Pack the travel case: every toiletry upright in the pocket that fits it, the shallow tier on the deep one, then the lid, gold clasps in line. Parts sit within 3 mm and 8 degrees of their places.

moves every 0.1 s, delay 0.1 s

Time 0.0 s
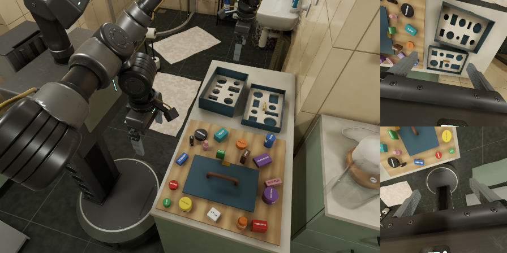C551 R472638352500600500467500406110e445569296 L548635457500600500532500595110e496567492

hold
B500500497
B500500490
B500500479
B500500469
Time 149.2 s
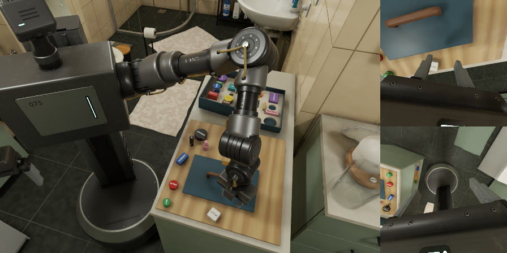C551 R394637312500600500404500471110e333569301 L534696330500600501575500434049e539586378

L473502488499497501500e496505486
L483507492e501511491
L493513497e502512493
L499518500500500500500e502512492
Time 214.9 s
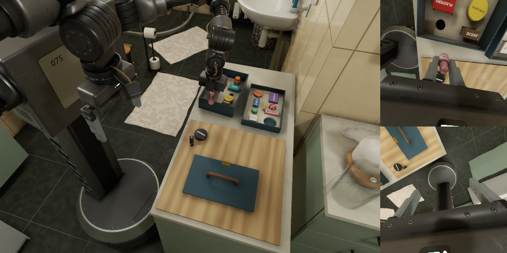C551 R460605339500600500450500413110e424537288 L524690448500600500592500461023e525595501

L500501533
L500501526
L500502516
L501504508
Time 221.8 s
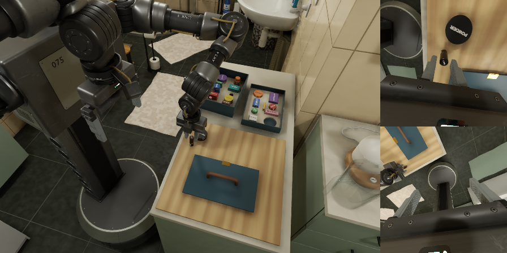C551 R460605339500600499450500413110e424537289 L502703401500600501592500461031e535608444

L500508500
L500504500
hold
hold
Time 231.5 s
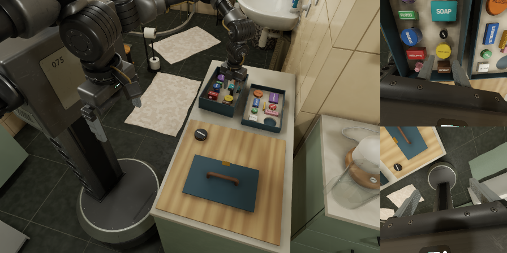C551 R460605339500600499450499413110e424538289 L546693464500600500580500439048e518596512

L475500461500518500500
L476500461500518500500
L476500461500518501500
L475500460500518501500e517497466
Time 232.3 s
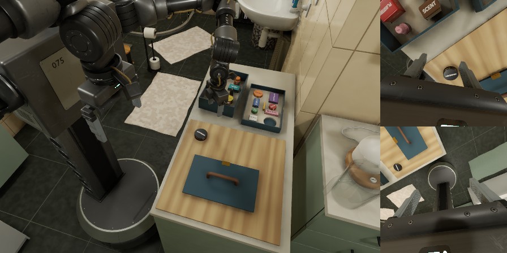C551 R460605339500600499450499413110e424538289 L526694432501600500538500408072e531595487

L476500466499518501500
L477503469499517501500
L481507474500516500500
L485511480500513500500
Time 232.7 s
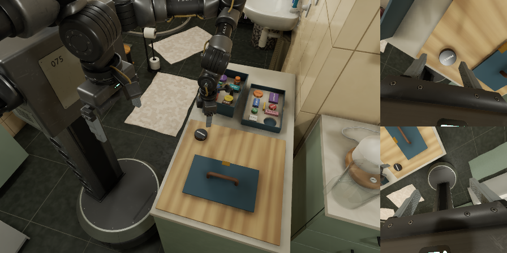C551 R460605339500600499450499413110e424537289 L516694418500600500514500401072e535595470

L490515487500509500500
L494518493499505500500
L496521498
L498522500
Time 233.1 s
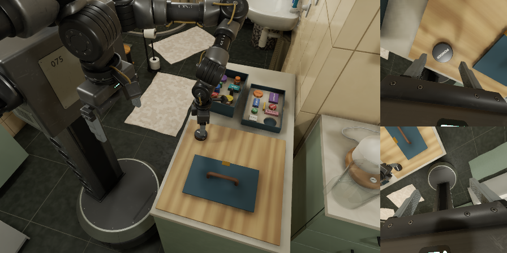C551 R460605339500600500450500413110e424537289 L512701413500600500502500400072e536600461

L499522500500500500500
L500521500
L500518500
L500515501
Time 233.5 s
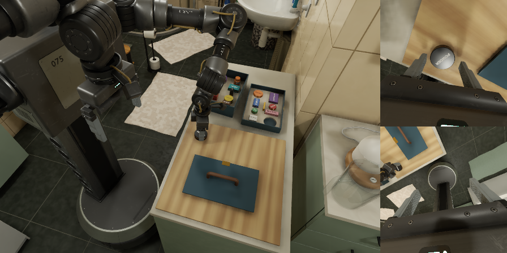C551 R460605339500600500450500413110e424537289 L512710413500600500502500400072e535608460

L500509501
L500504501
L500502500
hold
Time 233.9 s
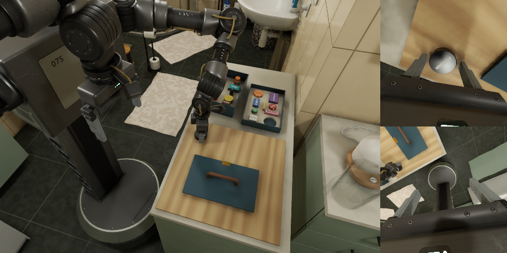C551 R460605339500600499450499413110e424537289 L512713413500600500502500400072e535611460

hold
hold
L500499500500500500460
L500499500500500500460
L499500500500500500460
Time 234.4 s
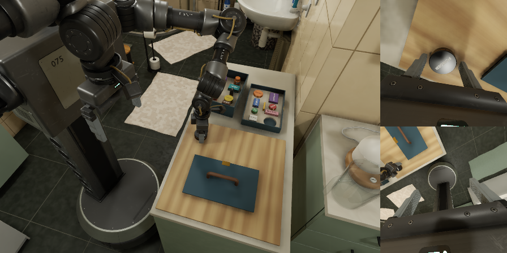C551 R460605339500600499450500413110e424537289 L512713413500600500502500400065e535611460

L499500500500500500460
L499500500500500500490
L500500500500500500490
L500500500500500500490
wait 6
L501498500
L501495500
L500490501
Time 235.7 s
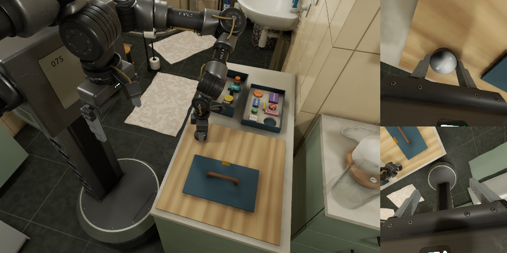C551 R460605339500600499450500413110e424537289 L512713413500600500502500400056e535611460

L499485501
L499480500
L500478499e502481499
L502476499500501500500
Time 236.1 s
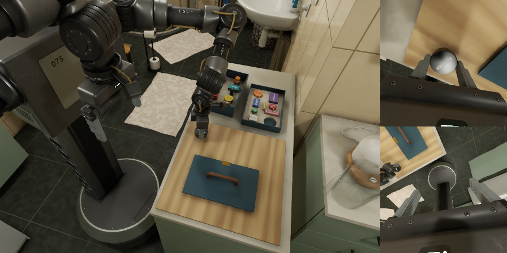C551 R460605339500600499450499413110e424537289 L512707414500600500502500400056e535607461

L506475499500503500500
L513477499500507500500
L522482499501511501500
L532488499500514501500
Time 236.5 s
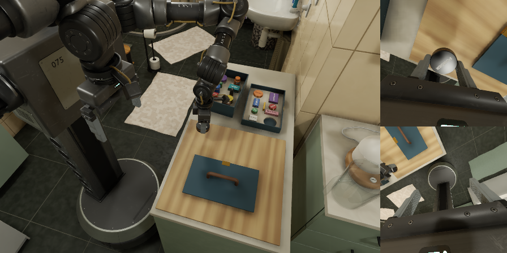C551 R460605339500600500450500413110e424537289 L515697413501600499497499400056e536599463

L540492499500516500500
L546497500500517499500
L550500502500518499500e500493504
L552500505500518500500e500493502
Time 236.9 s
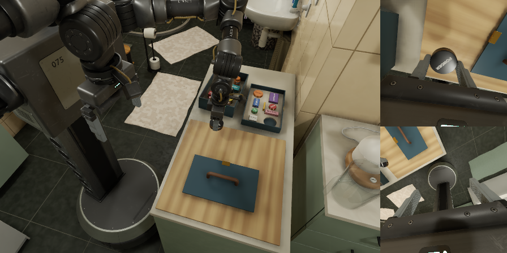C551 R460605339500600499450500413110e424537289 L530694413500600500475500403056e535595466

L551499508499517500500e499494501
Re499502501 L551500512500517499500
L550499514500518499500
L551500514500518499500
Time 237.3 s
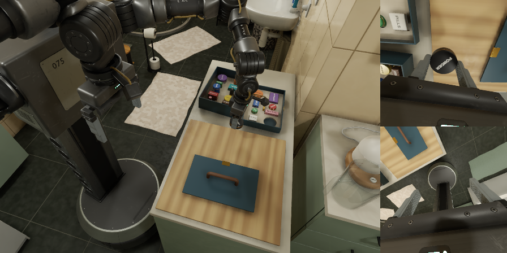C551 R460605339500600499450499413110e424537289 L551694416499600500452499412056e535593466

L549504513500518499500e501510489
L549503515500518499500e501513488
L547502518500517500500e501514484
L543500521500517500500e501513482
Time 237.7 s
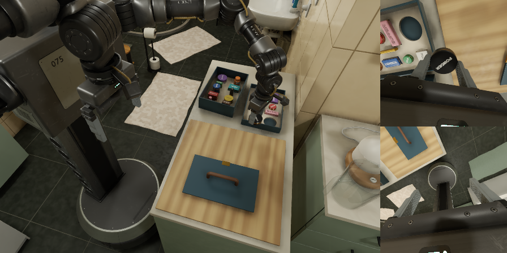C551 R460605339500600499450500413110e424537289 L570695421499600499433499426056e536595462

L539499521500517499500e500514481
L531501519500516499500e499515480
L524503516500513499500e499515480
L515508509500509499500e498515483
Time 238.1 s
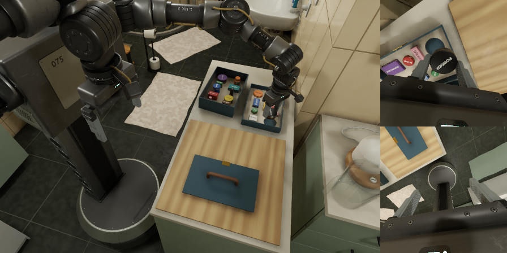C551 R460605339500600499450499413110e424537289 L587695430499600499417499444056e536601454

L508516504501505500500e498519484
L503521500e497520486
L501522499500501500500e496521489
L501520499e496519491
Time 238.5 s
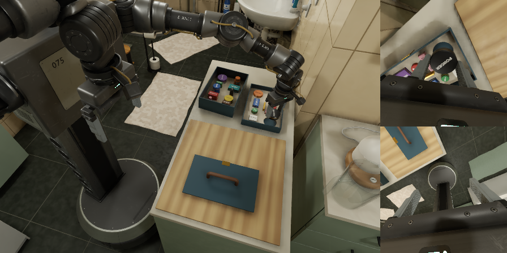C551 R460605339500600499450499413110e424537289 L593701433499600500411499454056e535609447

L499521501e495521491
L500514501
L500508500
L500503500
